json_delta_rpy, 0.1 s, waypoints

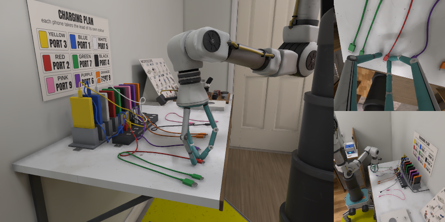R 301 10 13, -14 4 -99, -26 -97 0, 16, tips 0 -31 199, 5 2 199, -5 2 198. Base. Camera 214 562 286, 30 -92 -25, -95 -30 -2

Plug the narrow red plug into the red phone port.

{"arm": {"position": {"x": -0.2, "y": -0.6, "z": 16.6}, "rotation": {"roll": 0.3, "pitch": -0.2, "yaw": 1.5}, "grip": 0.07, "thumb": {"thumb_x": 0.0, "thumb_y": 0.5, "thumb_z": -0.5}, "index": {"index_x": -1.2, "index_y": 0.5, "index_z": 0.6}, "middle": {"middle_x": 2.1, "middle_y": -0.7, "middle_z": -0.2}}, "base": {"forward": 0.2, "left": 0.0, "turn_left": 0.0}}
